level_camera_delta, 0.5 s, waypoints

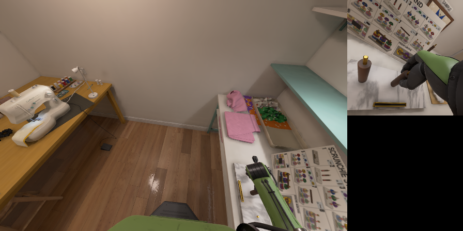R 455 716 112, 1 100 0, 87 -1 -49, 18, tips 15 29 125, 23 62 126, 6 61 125, -10 42 58. Base. Head 5 48. Camera 1584, 0 74 67, 100 0 0

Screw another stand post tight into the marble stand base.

R501501500500501500504t500497500i500502500m500503500r500500499 E500501
